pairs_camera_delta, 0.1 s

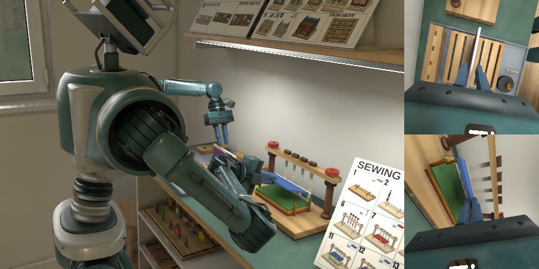R 219 142 1217, 82 21 53, 32 -94 -13, 5. L 82 28 1515, 17 98 -9, -89 11 -44, 19. Base. Camera 615, 2 -95 -30

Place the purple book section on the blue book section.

R: position x=+0 y=+2 z=+0 rotation rx=-0.2 ry=-0.1 rz=+0.4 grip=-5 | L: position x=-1 y=+1 z=+2 rotation rx=+0.3 ry=+0.2 rz=+0.1 | base forward=+0 left=+0 turn_left=+0.0
